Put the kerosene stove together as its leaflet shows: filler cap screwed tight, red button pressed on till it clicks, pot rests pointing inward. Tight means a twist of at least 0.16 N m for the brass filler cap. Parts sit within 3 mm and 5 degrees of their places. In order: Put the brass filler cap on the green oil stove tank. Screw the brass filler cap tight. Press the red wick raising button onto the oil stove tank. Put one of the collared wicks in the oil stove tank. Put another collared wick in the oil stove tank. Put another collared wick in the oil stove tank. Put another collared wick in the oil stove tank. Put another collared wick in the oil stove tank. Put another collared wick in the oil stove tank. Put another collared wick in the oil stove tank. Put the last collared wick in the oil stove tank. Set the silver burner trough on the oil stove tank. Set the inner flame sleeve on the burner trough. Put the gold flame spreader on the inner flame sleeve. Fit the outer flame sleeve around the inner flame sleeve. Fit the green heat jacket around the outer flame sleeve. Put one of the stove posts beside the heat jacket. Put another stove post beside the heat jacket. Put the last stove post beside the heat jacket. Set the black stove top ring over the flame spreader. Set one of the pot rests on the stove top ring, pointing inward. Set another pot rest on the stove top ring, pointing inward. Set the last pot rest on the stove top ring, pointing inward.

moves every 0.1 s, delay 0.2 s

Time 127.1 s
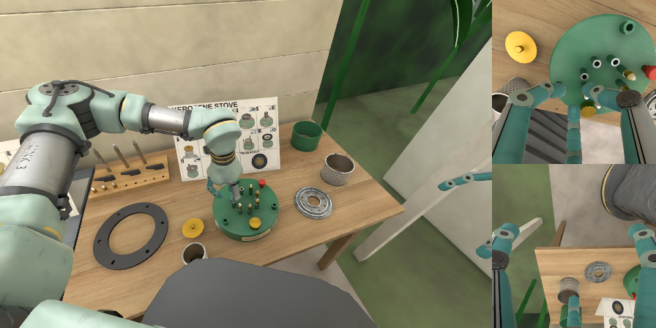C545 R613586298500600500402500522142t500418647i571541647m429541647e640542235 L479622343500600500535500594026t500521647i518489646m482489646e410549333

L427503517500474500500
L427503517500474500500
L427503517500474500500e455501465
L427502518500474501500
L427502518500474501500
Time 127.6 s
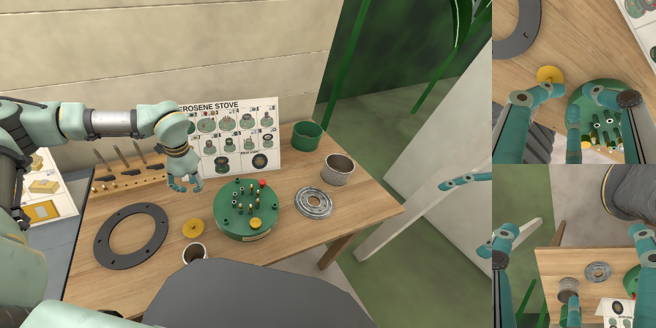C545 R613586298500600500402500522142t500418647i571541647m429541647e641542235 L449624351501600500497500600026t500521647i518489646m482489646e387551319

L427502518500474501500
L427502517500474500500
L428502517500474500500
L428502517501474500500
L428502518501473501500
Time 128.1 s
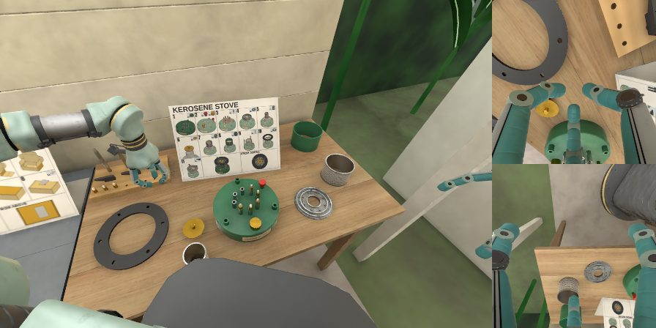C545 R613586298500600500402500522142t500418647i571541647m429541647e641542235 L418625360501600500459501591026t500521647i518489646m482489646e374552306

L427502518500473501500
L428502518500474501500
L432505516500476501500
L439509514501478501500
L453520511501483501500
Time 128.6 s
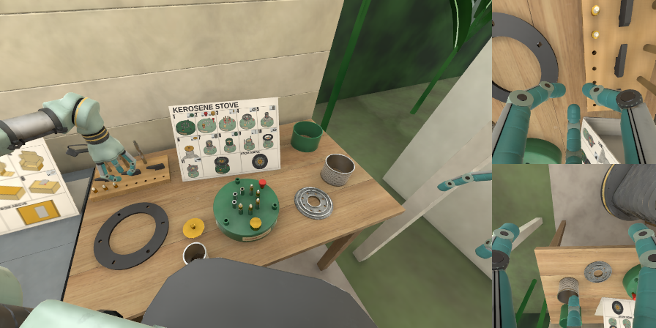C545 R613586298500600500402500522142t500418647i571541647m429541647e641542235 L387627368501600499427501569026t500521647i518489646m482489646e370554301

L467530507501488501500
L482531504
L492525502501497500500
L497514500
L500506499500499500500
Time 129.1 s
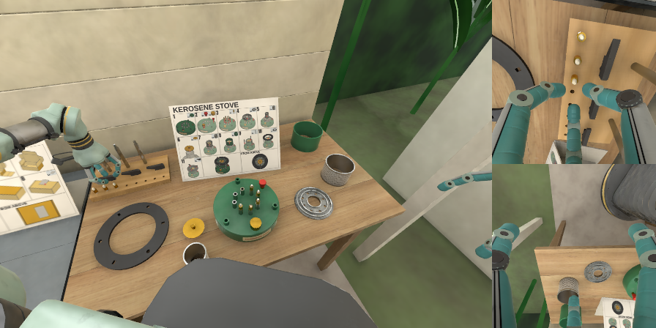C545 R613586298500600500402500522142t500418647i571541647m429541647e641542235 L373638372500600500417500555026t500521647i518489646m482489646e373559304

hold
hold
L500498499
hold
L500503499
L500511499e505503506
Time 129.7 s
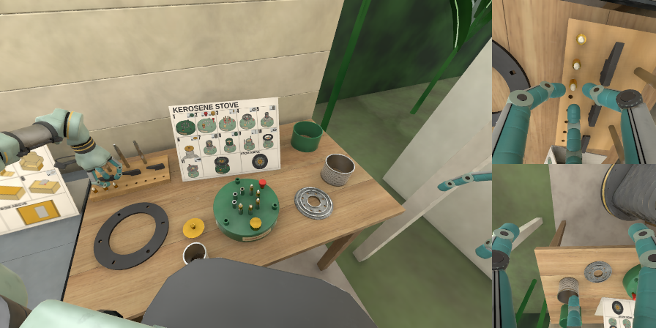C545 R613586298500600500402500522142t500418647i571541647m429541647e641542235 L373640372500600500416501555026t500521647i518489646m482489646e373560304

L501518498
L501521499
L500517499t500495500i497502500m503502500
L500510499
L500504499t500495500m503502500
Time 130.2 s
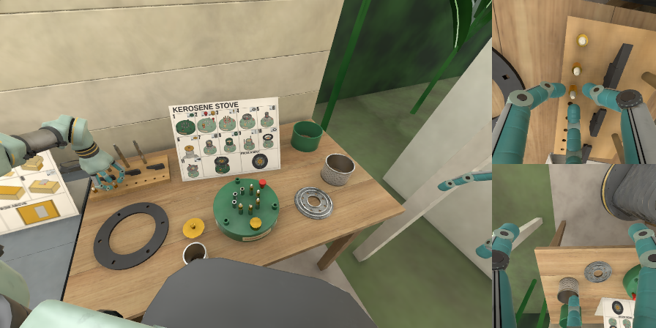C545 R613586298500600500402500522142t500418647i571541647m429541647e641542235 L373647372500600500416501555025t500520647i518490646m482489646e375562306

Lt500495500i497502500m504502500
L501500498t500495500i497502500m504502500
L501500499t500495500i497502500m504502500
Lt500495500i496502500m504502500
L500500499t500495500i496502500m504502500
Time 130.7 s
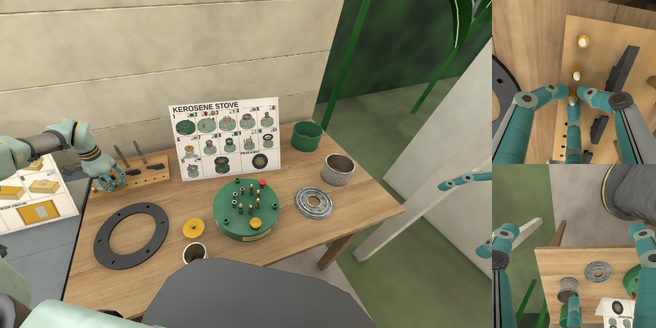C545 R613586298500600500402500522142t500418647i571541647m429541647e641542235 L373649372500600500416500555012t500512647i513492646m487492646e375563306

L500496499t500498499i498501499m502502499
L500488498t500495496i493504495m507505495
L503476498t500491494i488507492m513508492
L507465498t500490494i487507492m514508491
L519460497500498500500m513507492
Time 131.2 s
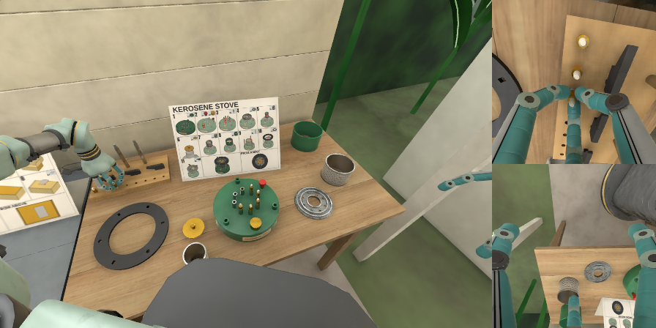C545 R613586298500600500402500522142t500418647i571541647m429541647e641542235 L373646372500600500416500555008t500509646i512494646m489494646e374562306

L535461495500496500500
L551467493500495500500
L559475492500494500500
L563481492500494500500
L565486492500494500500
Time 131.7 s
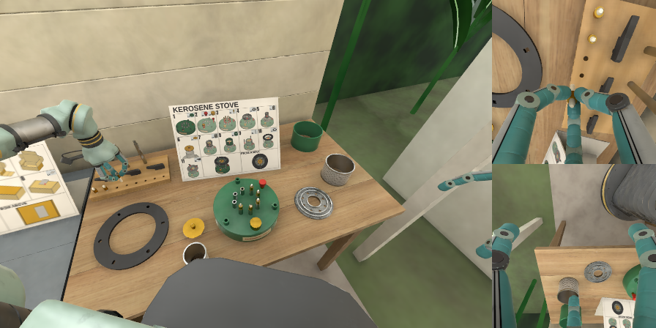C545 R613586298500600500402500522142t500418647i571541647m429541647e641542235 L388631370500600500414500550007t500509646i511494645m489494646e372555303

L566489492500494500500
L566491492499494500500e517496522
L566492492499493500500e521496525
L566493492500493500500e524496526
L566493492500493500500
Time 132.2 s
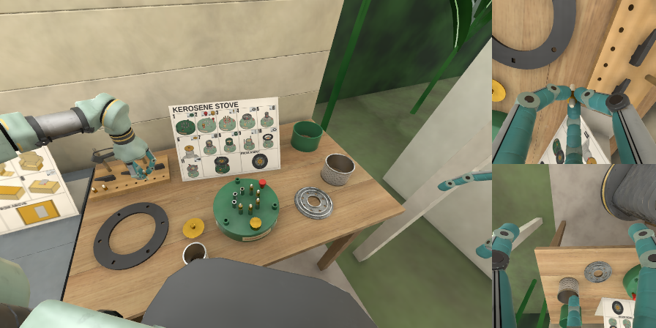C545 R613586298500600500402500522142t500418647i571541647m429541647e641542235 L416627367500600500409500542007t500509646i511494645m489494646e377553310

L566493492500494499500
L565493492500494499500
L565494492500494499500
L565494492500494500500
L566493492500494500500
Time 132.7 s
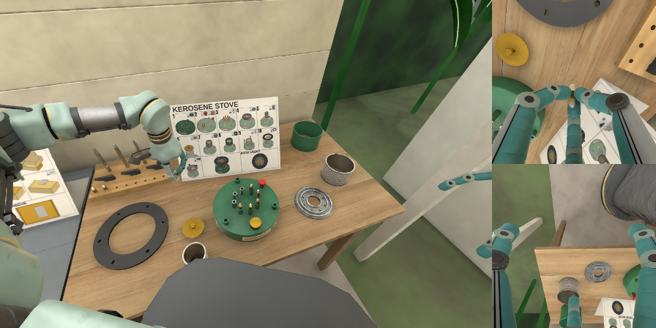C545 R613586298500600500402500522142t500418647i571541647m429541647e641542235 L445624364500600500406500533007t500509646i511494645m489494646e389553321

L566493492500493500500t500492496i488506494m514506492
L565493492500493499500
L565495492500493499500
L565496492500494499500
L561501492500494500500
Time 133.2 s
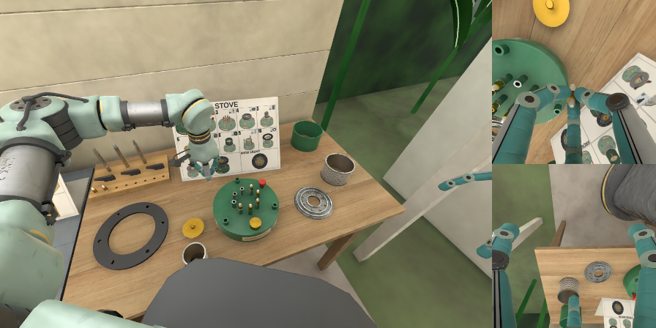C545 R613586298500600500402500522142t500418647i571541647m429541647e641542235 L473622360500600500403500523007t500509646i511494646m489493646e408554332

L555507493500495500500
L541512494500496499500
L524516496i487505493
L510513498
L502508499
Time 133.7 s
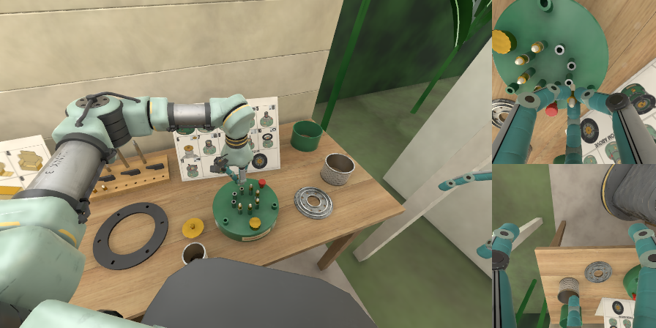C545 R613586298500600500402500522142t500418647i571541647m429541647e640542235 L494625357500600500401500516007t500509646i511494646m489493646e426558338

L499502499501500500500
hold
hold
hold
L498500499
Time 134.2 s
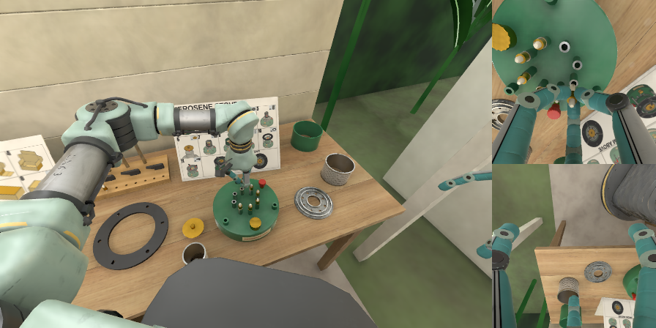C545 R613586298500600500402500522142t500418647i571541647m429541647e640542235 L495628357500600500401500516007t500509646i511493646m489493646e427560338

hold
L497501499
hold
L498501499
L499502499
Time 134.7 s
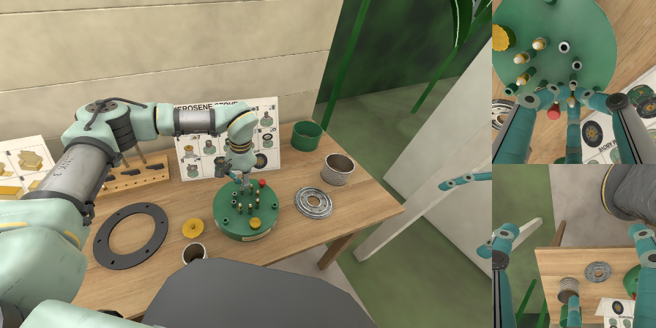C545 R613586298500600500402500522142t500418647i571541647m429541647e640542235 L495628357500600500401500516007t500509646i511493646m489493646e427560338

L499503499
L499503499
L499504499
L499505499
L499505499
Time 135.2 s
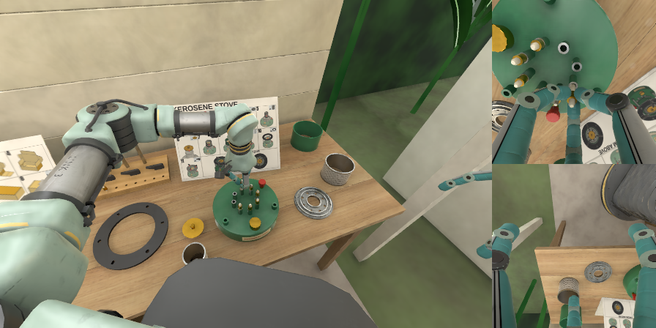C545 R613586298500600500402500522142t500418647i571541647m429541647e640542235 L495630357500600501401500516007t500509646i511493646m489493646e427561338

L498505499
L498505499
L498506499
L499505499
L499505499
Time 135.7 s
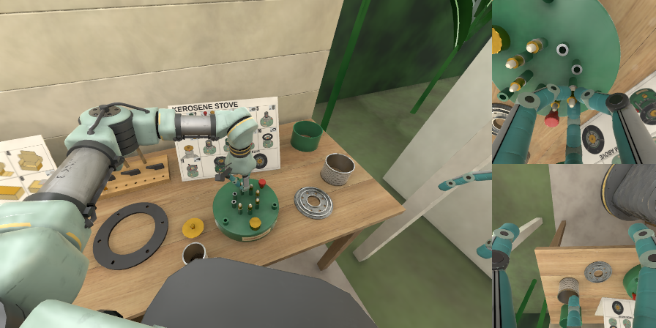C545 R613586298500600500402500522142t500418647i571541647m429541647e640542235 L495633357500600500401500516007t500509646i511493646m489493646e427563337

L499505499
L499506499
L499505499
hold
L499499499
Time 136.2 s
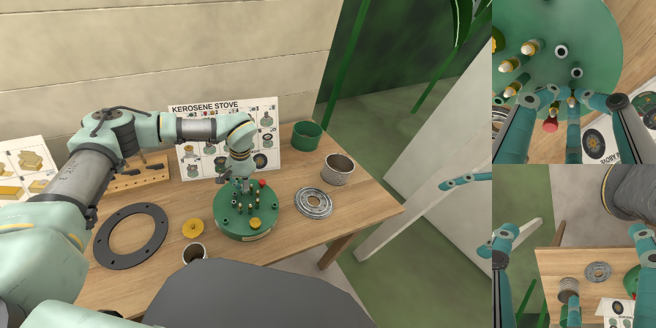C545 R613586298500600500402500522142t500418647i571541647m429541647e640542235 L495635357500600500401500516007t500509646i511494646m489493646e427565337

hold
Li486504493
hold
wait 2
Lt500493496i487504493
L499498499t500497499i494502497m507503497
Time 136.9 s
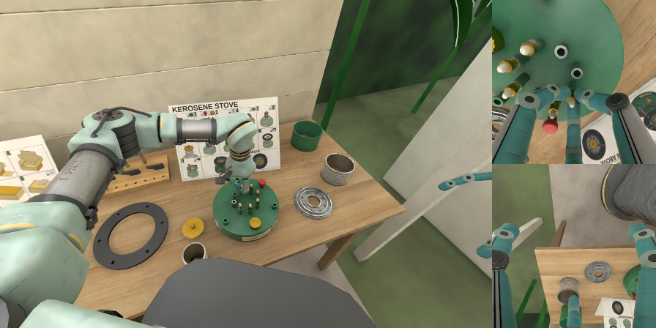C545 R613586298500600500402500522142t500418647i571541647m429541647e640542235 L495635357500600500401500516007t500509646i511493646m489493646e427565337

Lt500501500i500500501m500500501
L499497499t500502500i501499500m499499500
Lt500503500i502498500m498499500
Lt500503500i503498499m497498499
L499496499t500506500i504497500m496498500
L499489499t500506500i503499500m497498500
L498481500
